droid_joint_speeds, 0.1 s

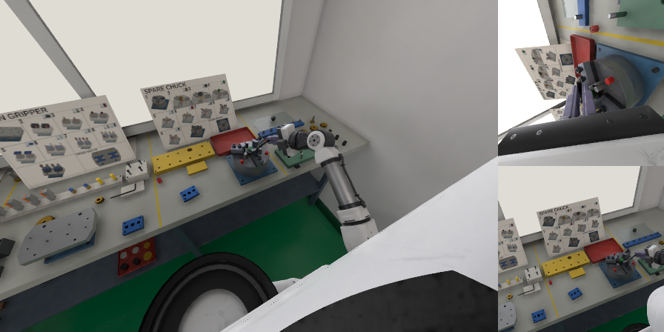R joints 107 63 -73 107 95 -59 61, 687 -349 1006, 83 26 -50, -48 -15 -87, 7. Torso joints 666. Base. Head -26 49. Camera 240 -34 1455, 60 -29 -75, -44 -90 0

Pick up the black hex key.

[0.00, -0.02, -0.01, 0.00, -0.01, 0.00, -0.01, 1.00, 0.000, 0.000, 0.000, 0.00, 0.00, 0.00]
